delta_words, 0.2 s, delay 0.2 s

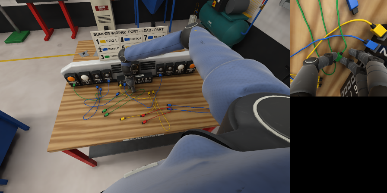R -113 865 729, 7 99 8, -43 -5 90, 19, tips 0 -14 176, 15 39 179, -15 14 179. Base. Head -30 53. Camera 1752, 0 80 60, 100 0 0

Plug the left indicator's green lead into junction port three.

R up 10 near 1 close 15t500509495i500500500m500490496 B500500500
